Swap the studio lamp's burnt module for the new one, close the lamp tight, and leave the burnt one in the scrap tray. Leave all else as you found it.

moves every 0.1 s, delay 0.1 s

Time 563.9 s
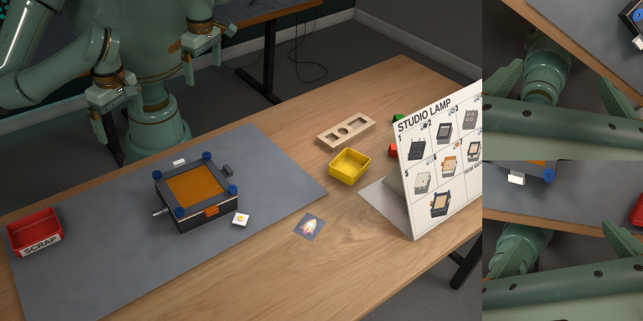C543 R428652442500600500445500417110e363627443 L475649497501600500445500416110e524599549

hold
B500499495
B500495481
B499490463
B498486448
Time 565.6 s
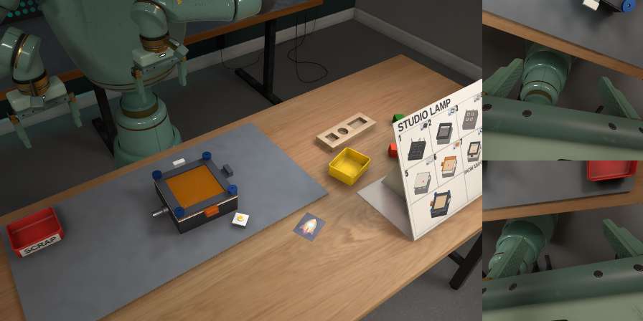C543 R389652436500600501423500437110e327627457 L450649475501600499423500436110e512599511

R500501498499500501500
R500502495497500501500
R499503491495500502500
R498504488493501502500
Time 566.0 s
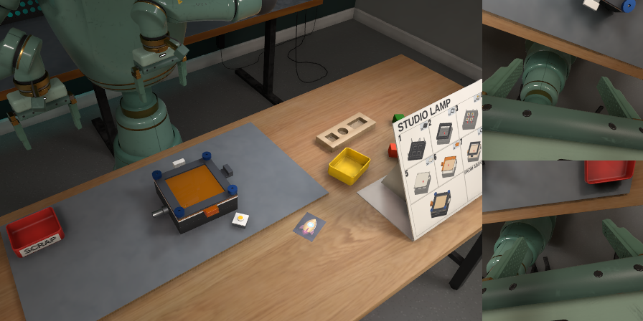C543 R389653435499600498423498437110e327627457 L450649476501600499423500436110e512599511

R497504485492501503500
R497505483491500504500e503503500
R496505479488500506500e504503500
R495505477486500507500e504503501
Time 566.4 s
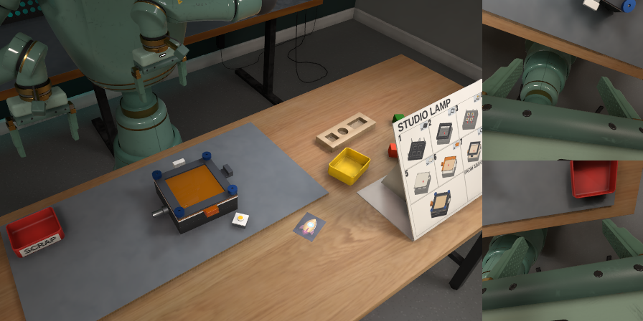C543 R388655428493599486423486438110e328627456 L450649476501600499423500436110e512599511

R494504475485500507500e503503501
R493502474484500508500e504503500
R493499472482499510500e504503499
R492496470480498511500e505502499
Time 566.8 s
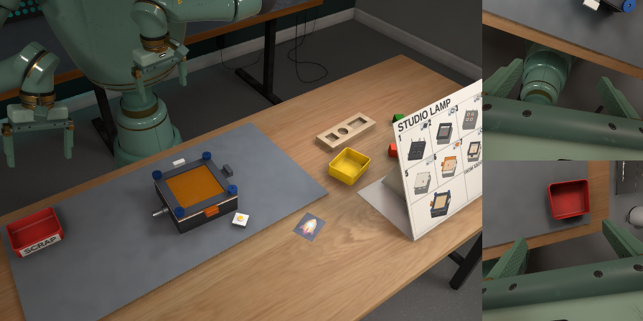C543 R385657417481592465426463444110e329629457 L450649476501600499423500436110e512599511

R492493470479498513500e505504500
R492488470477497515500e506504500
R493482471476496517500e506504500
R494477473476495519500e505503499
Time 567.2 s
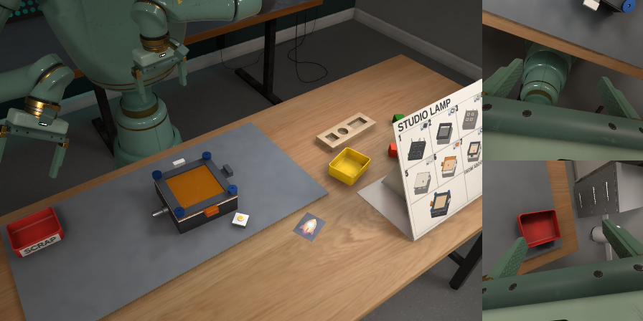C543 R382653404467571438439434457110e331630456 L450649476501600499423500436110e512599511

R495471475475494522500e505503498
R497463477474494526500e505502496
R500457481474494531500e505500494
R503451486473495537500e505497492
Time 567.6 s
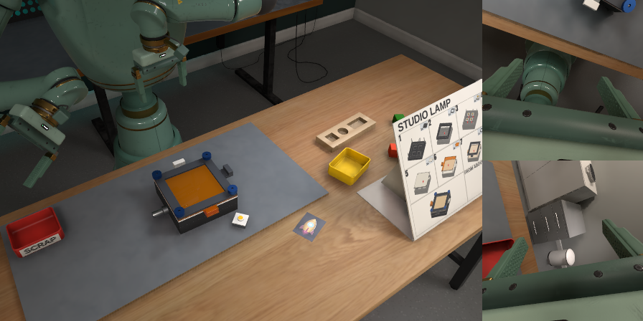C543 R380640394455531416469407482110e334631455 L450649476501600499423500436110e512599511

R506445492473498542500e504495490
R510442499473502547500e504494487
R516441507472507552500e503492485
R522444517471513554500e503490484
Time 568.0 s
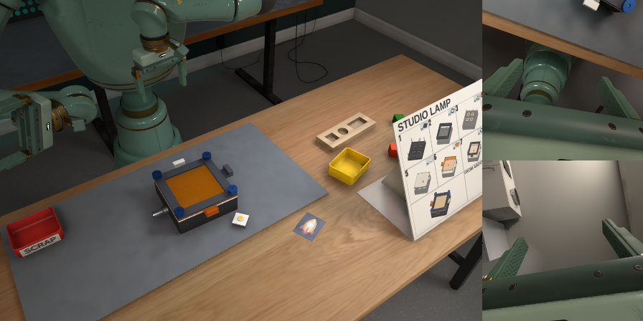C543 R383617391457469415532407518110e336629451 L450649476501600499423500436110e512599511

R528448527468520554500e502488484
R533459538465525551500e502487484
R537472547461530548500e501486484
R537489553457532542500e500485484
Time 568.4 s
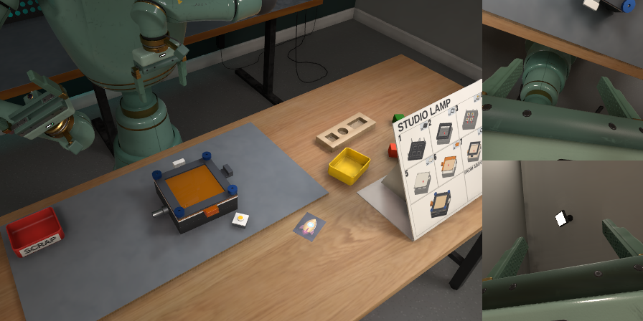C543 R396597404485412454591470527110e337625445 L450649476501600499423500436110e512599511

R536506557453531536500e500484485
R533522559449529530500e500484486
R526535560445523523500e500483486
R517545557445513517500e499483486
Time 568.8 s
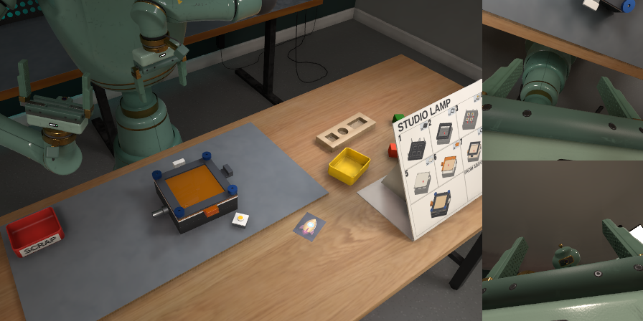C543 R411602428526405518596523485110e337619439 L450649476501600499423500436110e512599511

R507552554446503513500e500482486
R498555551449493511500e500482487
R489554544453484512500e501481487
R482552537456478514500e502481487
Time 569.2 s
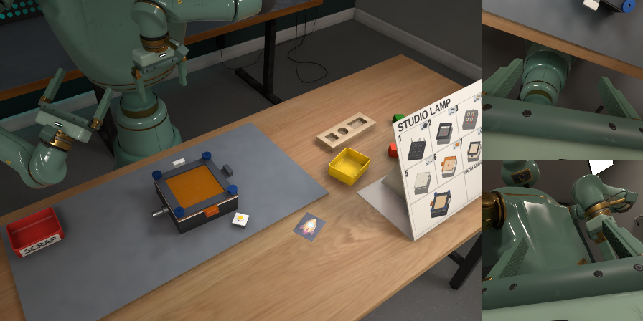C543 R413624450539448576592521467110e337612433 L450649476501600499423500436110e512599511

R478550528457476516500
R476546518459477518500
R476543506459479519500
R478539495459483519500
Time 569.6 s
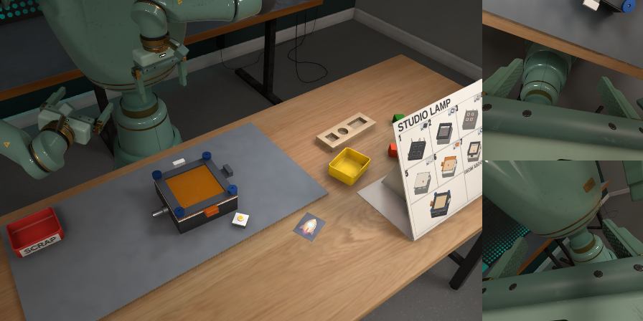C543 R404645460515509599594530483110e337605429 L450649476501600499423500436110e512599511

R483534486460488516500
R488529478460492513500e499481493
R492524471462495510500e499480493
R497517467464498506500
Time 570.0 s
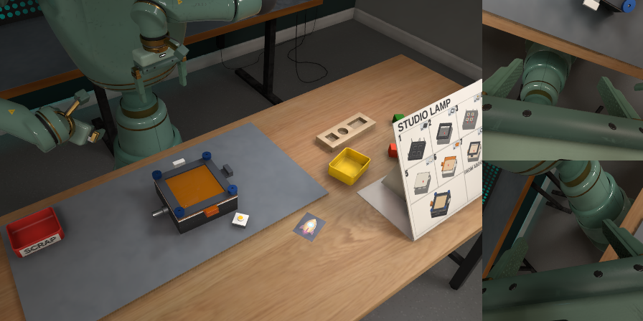C543 R397658453492562578589540478110e337598426 L450649476501600499423500436110e512599511

R501512466466499503500
R505506466469500500500
R507502467472502498500e498488498
R509498470476502497500e497488498
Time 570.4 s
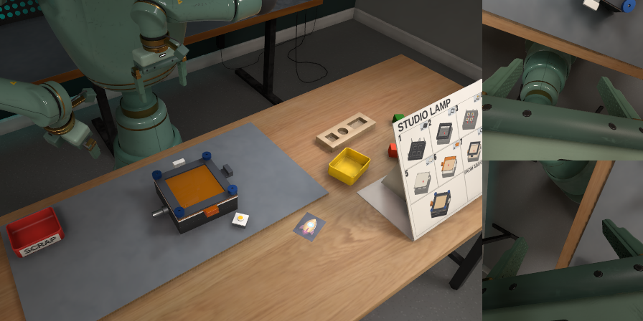C543 R398663439489590542587529461110e336592425 L450649476501600499423500436110e512599511

R510496473479502496500e497491499
R509494477482502496500e498491499
R509493481484502496500
R508493484487501496500
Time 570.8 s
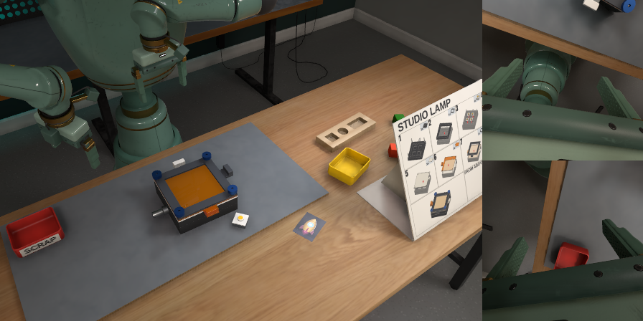C543 R402661428495599514587512452110e335588424 L450649476501600499423500436110e512599511

R507494488490501496500
R505495492493501497500
R503497495496501498500
R501498498
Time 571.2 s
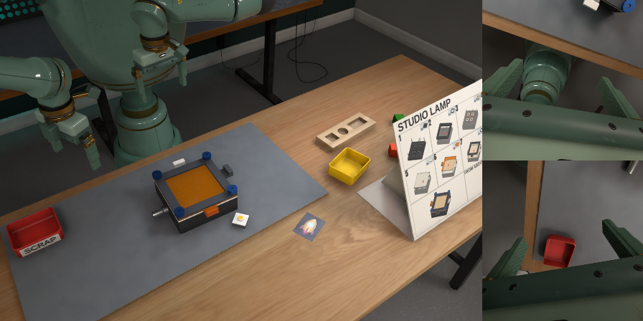C543 R405659423499600501586501450110e335587424 L450649476501600499423500436110e512599511

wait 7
R500499501
hold
Re499500500 Le501500498
Re499502499 L500499500e502500497
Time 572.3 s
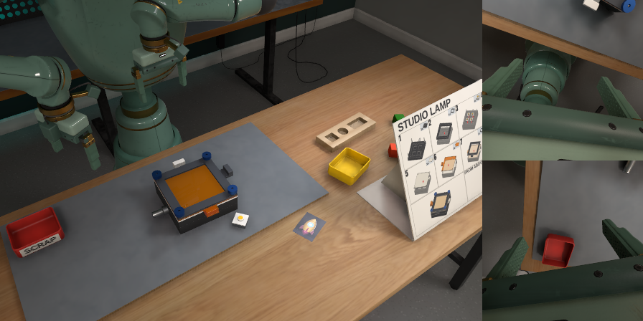C543 R405658423500600500586500450110e334586424 L450649476501600499423500436110e512599511

Re498505500 Le502501496
R499499500e498506500 L500498501e502501496
Re498507500 Le502502495
Re498509499 Le502502494
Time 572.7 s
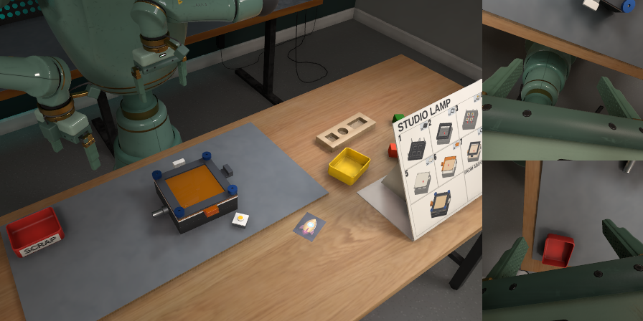C543 R405658423500600500586500450110e334588424 L450649476500600499423500436110e513600509

Re498511499 Le503502493
R500499500e498512499 Le503502493
Re498513499 Le502502492
Re499514499 Le502502492
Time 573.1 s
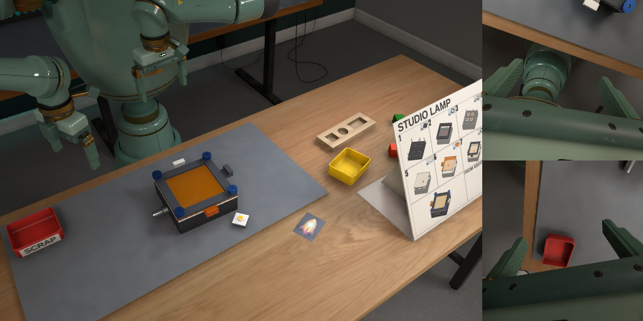C543 R405658423500600500586500449110e333592424 L450649476501600499423500436110e514601507

Re499514498 L499499501e502502492
Re499514498 Le502502492
R500500500e499515498 Le502502492
Re500516498 Le502502493
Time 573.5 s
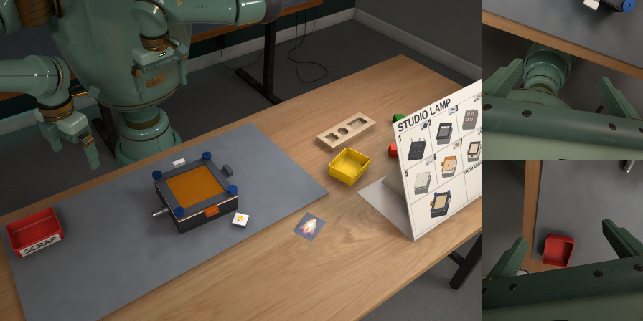C543 R405658423500600500586500449110e332598423 L450648476501600499423500436110e515602504

Re500516498 Le502501494
Re500515498 Le502501494
R500500500499500500500e501514497 Le502502494
Re501516497 Le502503494
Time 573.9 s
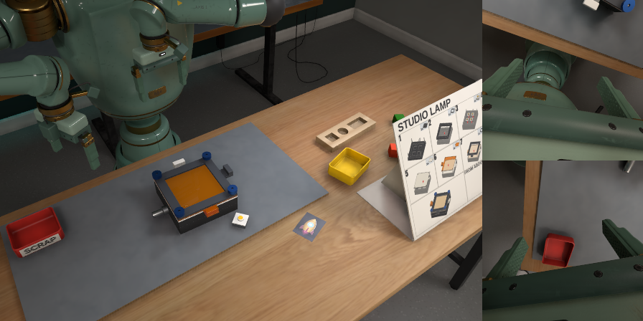C543 R405658423500600500586500449110e332605422 L450648476501600499423500436110e516602501

R500500500e502516497 L500500501e501502494
Re502516496 Le501502494
Re503517496 Le501503494
R500501500e504519495 Le501503494
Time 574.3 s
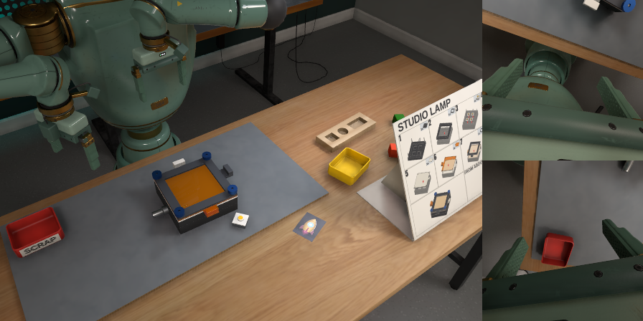C543 R405658423501600500586499450110e332611421 L450649476501600499423500436110e517603499

Re504518495 Le500503495
Re504515495 L500500501e500503496
R499500500500500501500e504511496 Le500503497
Re503509496 Le500502498
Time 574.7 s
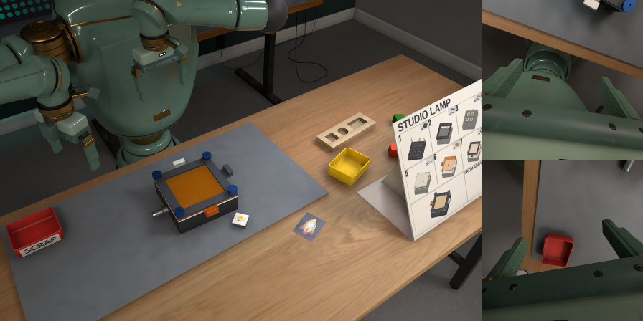C543 R405658423501600500586499450110e334618419 L450649476501600499423500436110e518605497

Re503508497 Le500502498
R500501501e502508497 L499501500e500502498
Re502505498
R500501500 L500501500500501500500
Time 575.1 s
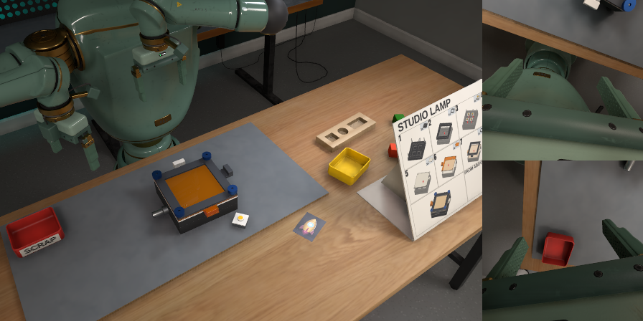C543 R404658423500600500586500450110e335622418 L450649476501600499423500436110e518605496

L500500501
hold
hold
hold
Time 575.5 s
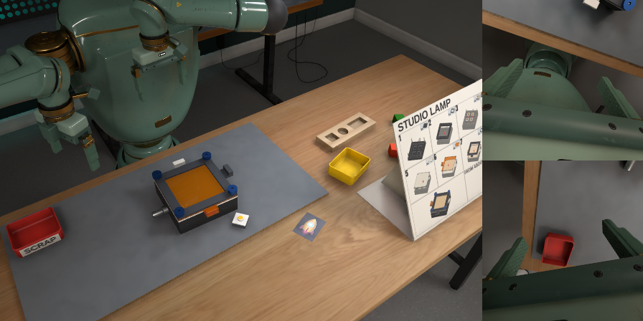C543 R404659423500600500586500450110e335623418 L450649476501600499423500437110e518605496

R509504503500505500460 L503502496501509500460e502500501
R519508507500512500460 L507505492501521501460e506503503
R534514510500520500460 L513508485500536501460e507514501
R545519513500527499468 L517510480500548501467e507532497
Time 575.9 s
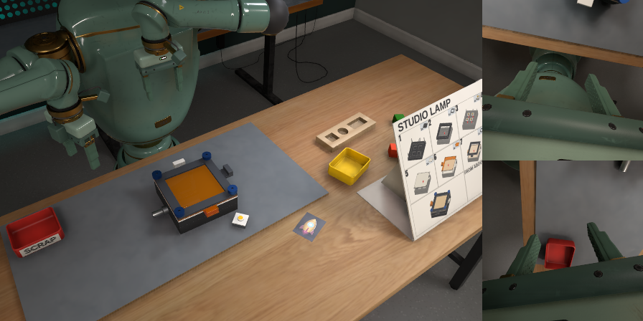C543 R410661424500600500580500440069e339624415 L452650473500600500411500454068e518606496

R551523516500531499500 L520512477500555501500e505539496
R553523516500532499500 L520513476499557501500e505530499
R553523517500533499500 L520513476498559500500e504521501
R549521516500531499500 L520513477498559500500e504516502
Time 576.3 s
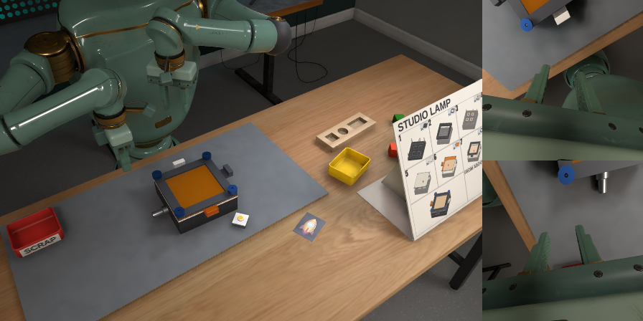C543 R431671430500600500546500411038e363631405 L460655463499600501405499531038e521619495

R539517512500524499500 L519512477499559500500e503515502
R526512508500516499500 L519512476499558500500e502514501
R513506504500508499500 L519512476499558500500e501513501
L520513476498558500500e501513501
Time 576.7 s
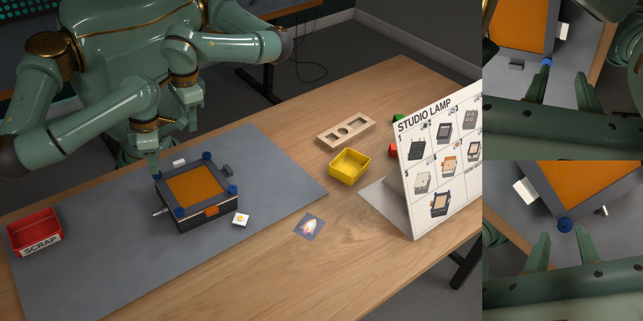C543 R446677435500600500516500401038e382639404 L468661453500600501462499592038e522625496

L520512477498558501500e499512500
L520513476498559501500e497515499
L519512476498558500500e495514498
L519513476498559500500e493514497
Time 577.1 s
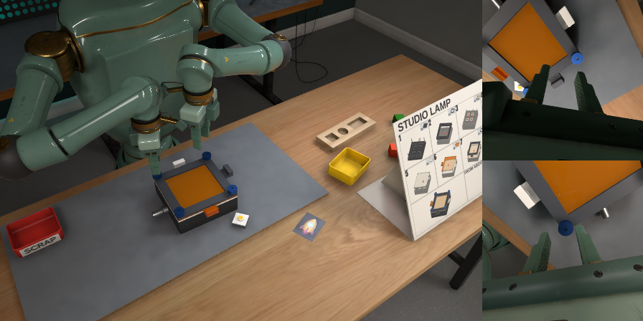C543 R446677435500600500516500401038e383639404 L477666443499600501544499590038e522631496

L519512476498558500500e492512496
L519512476498558501500e491512495
L520512476498559501500e490513495
L520512476498559500500e486513494
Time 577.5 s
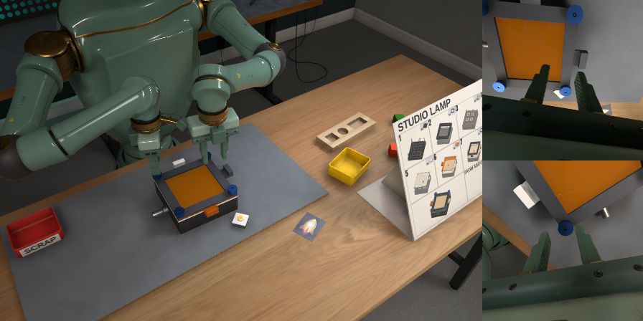C543 R446677435500600500516500401038e383639404 L485672433499600501596500526038e518636494

L519512477498558500500e484511493
L517511478498554500500e483509493
L513509483498542500500e485509493
L509506488498529500500e488508495
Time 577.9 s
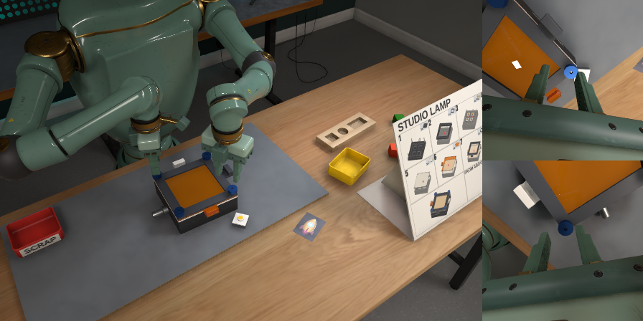C543 R446677435500600500516500401038e383639404 L493677424500600501586501449038e512640491

L504503494498515500500e493505498
L501500498499505500500
hold
hold
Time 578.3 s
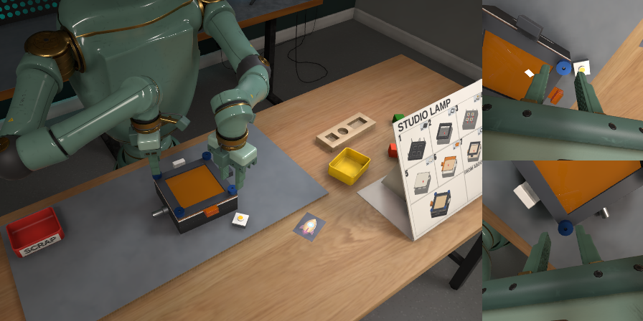C543 R446677435500600500516500401038e383639404 L495678422500600501574501433038e508642489

hold
hold
hold
L499498501
hold
